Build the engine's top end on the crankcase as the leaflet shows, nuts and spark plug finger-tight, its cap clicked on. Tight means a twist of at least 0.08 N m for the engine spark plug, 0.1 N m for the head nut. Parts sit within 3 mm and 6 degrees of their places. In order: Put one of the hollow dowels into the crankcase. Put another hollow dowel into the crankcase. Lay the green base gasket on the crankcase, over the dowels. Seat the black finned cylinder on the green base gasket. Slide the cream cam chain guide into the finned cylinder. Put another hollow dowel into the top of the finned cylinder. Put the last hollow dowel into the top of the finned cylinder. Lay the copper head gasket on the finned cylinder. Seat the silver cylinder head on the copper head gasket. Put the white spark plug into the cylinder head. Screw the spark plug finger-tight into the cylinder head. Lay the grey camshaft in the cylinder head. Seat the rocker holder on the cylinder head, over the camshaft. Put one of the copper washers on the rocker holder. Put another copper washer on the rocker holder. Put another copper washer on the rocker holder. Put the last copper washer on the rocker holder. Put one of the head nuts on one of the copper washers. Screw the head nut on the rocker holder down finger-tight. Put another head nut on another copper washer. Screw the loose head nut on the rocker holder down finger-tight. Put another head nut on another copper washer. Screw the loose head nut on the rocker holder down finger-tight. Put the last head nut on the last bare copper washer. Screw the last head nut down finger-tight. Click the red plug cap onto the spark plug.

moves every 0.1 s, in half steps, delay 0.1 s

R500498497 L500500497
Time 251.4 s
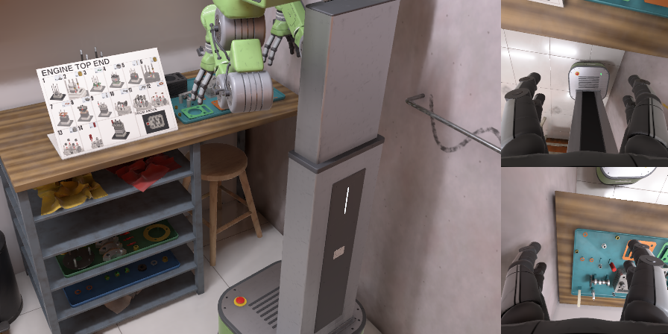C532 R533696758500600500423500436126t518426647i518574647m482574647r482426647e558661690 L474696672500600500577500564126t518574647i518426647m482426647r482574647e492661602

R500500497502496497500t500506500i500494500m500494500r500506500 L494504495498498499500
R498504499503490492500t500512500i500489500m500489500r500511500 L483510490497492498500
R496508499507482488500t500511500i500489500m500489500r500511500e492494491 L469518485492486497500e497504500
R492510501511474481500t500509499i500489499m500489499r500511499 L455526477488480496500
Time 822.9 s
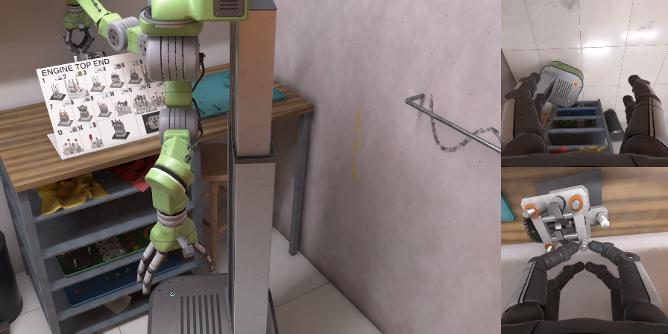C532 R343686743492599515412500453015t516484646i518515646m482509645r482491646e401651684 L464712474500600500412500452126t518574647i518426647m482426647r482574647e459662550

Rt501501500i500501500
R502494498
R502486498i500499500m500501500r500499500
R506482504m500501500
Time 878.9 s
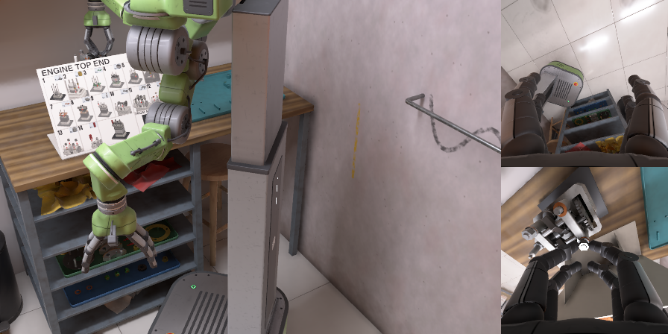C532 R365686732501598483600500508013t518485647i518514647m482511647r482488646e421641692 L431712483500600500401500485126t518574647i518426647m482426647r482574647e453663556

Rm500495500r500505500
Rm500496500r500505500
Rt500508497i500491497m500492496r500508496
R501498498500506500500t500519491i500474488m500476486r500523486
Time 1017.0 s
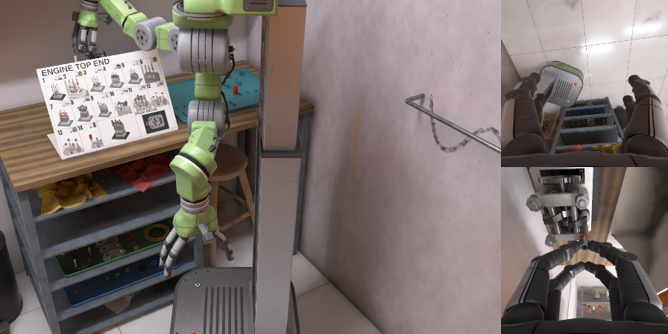C532 R350683726475595483557500418009t519488647i518512647m482506645r482494645e422654693 L474712486500600500408500460126t518574647i518426647m482426647r482574647e476663561

R504508498
hold
R502500498
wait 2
Rt500508496i500488495m500492496r500508496
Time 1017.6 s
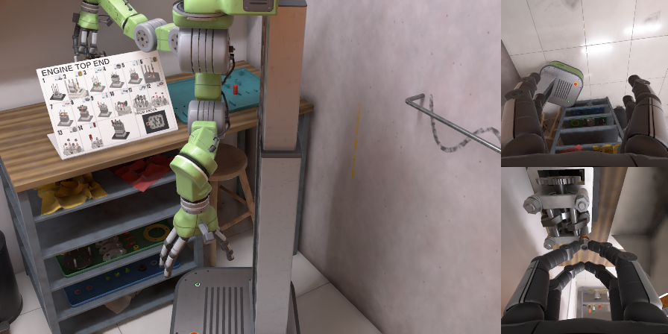C532 R351684726475595483557500418008t519488646i518512647m482506645r482494645e422655693 L474712486500600500408500460126t518574647i518426647m482426647r482574647e476662561

Rt500507497i500490496m500494497r500506497
Rt500508496i500488495m500492496r500508496
Rt500506497i500491496m500494497r500506497
hold
Ri500491497
R502498500500504502500t500508497i500489496m500491496r500508496
R502498502498532504500t500513495i500483493m500485493r500515493
R500498504496564506500t500514494i500480491m500483492r500517492
R500498506498580506500t500515493i500478489m500481490r500519490
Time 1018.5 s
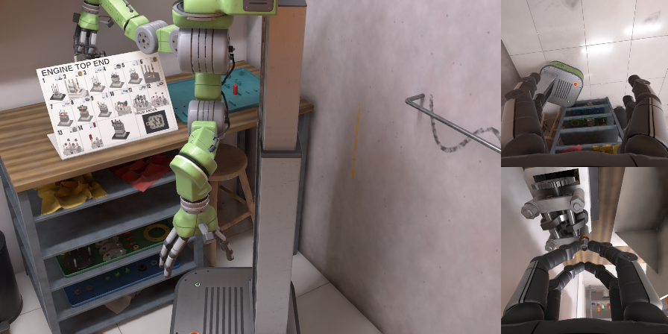C532 R350684726471595486544500410008t518488646i518512646m482505645r482494645e423656692 L474712486500600500408500460126t518574647i518426647m482426647r482574647e476662561

R502498506498584506500t500518491i500474486m500478487r500522487
R502500504500584504500t500521489i500470483m500474484r500526484
R502500506500584502500t500523488i500467481m500471481r500529481
R504498506500586502500t500526485i500464477m500468477r500532477
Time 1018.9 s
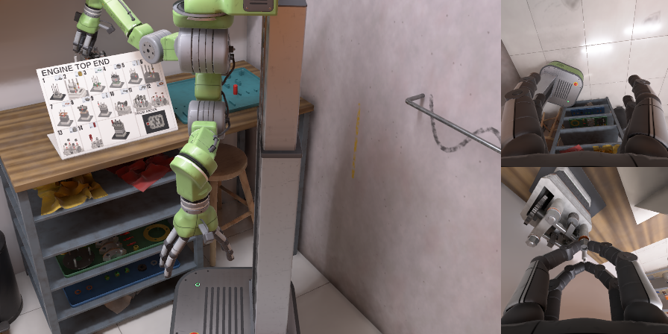C532 R350684728465593506484500401007t518489646i518511646m482505645r482495645e427662686 L475712486500600500408500460126t518574647i518426647m482426647r482574647e476663561

R504498506500588500500t500528483i500461474m500465474r500535474
R506500506498594498500
R508500506496600496500
R508500506494600496500e464472493
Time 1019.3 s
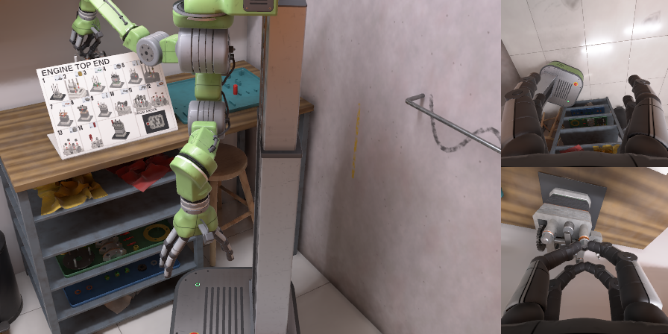C532 R351684731476594525426499433006t518489646i518512646m482505645r482495644e425662681 L475712485500600500408500460126t518574647i518426647m482426647r482574647e476663561

R508498504494596496500
R510498504492590498500
R510500502490582500500
R510500502490580500500
